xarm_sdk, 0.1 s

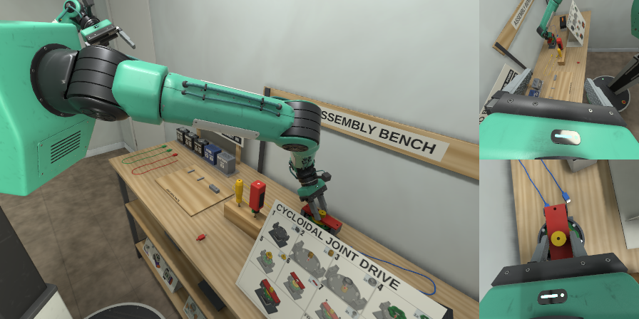R 368 -794 107, -36 -45 -82, -78 63 0, 43. L 525 5 602, -25 -78 -57, -77 51 -37, 110. Base. Camera -357 -576 721, 86 12 -50, 16 -99 4
right.set_servo_cartesian([368.3, -794.0, 107.4, -179.9, -35.3, -128.8])
right.set_gripper_position(330)
left.set_servo_cartesian([524.7, 5.4, 602.2, -146.9, -47.3, -149.3])
left.set_gripper_position(850)
base.move(0.0, 0.0, 0.0)

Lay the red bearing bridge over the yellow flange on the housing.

right.set_servo_cartesian([368.1, -793.5, 105.9, -179.9, -34.9, -128.9])
right.set_gripper_position(407)
left.set_servo_cartesian([524.8, 5.1, 602.2, -146.8, -47.3, -149.4])
base.move(0.0, -0.2, 0.0)
